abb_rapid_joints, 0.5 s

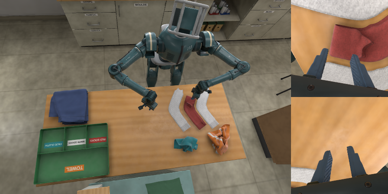R joints 84 54 -86 106 -94 91 -84, 448 -247 161, 0 0 -100, -70 -72 0, 30. L joints 92 45 -111 122 -97 75 -42, 354 164 91, -4 2 -100, 88 -48 -5, 44. Torso joints 412. Base. Camera 833 -403 1323, -37 12 -92, 11 99 8
T_ROB_R: MoveAbsJ [84.0,54.4,-85.6,106.3,-93.7,90.5,-84.2], vmax, fine, tool0;
T_ROB_R: g_MoveTo 30.1;
T_ROB_L: MoveAbsJ [92.5,44.9,-110.8,121.7,-96.5,74.8,-41.6], vmax, fine, tool0;
T_ROB_L: g_MoveTo 44.0;
Set_torso [411.9];
Set_base [0.0,0.0,0.0];

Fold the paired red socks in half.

T_ROB_R: MoveAbsJ [83.8,54.4,-85.6,106.3,-93.9,90.4,-84.2], vmax, fine, tool0;
T_ROB_L: MoveAbsJ [86.5,49.0,-114.8,125.9,-113.5,66.0,-36.3], vmax, fine, tool0;
Set_torso [412.8];
Set_base [0.0,0.1,0.0];
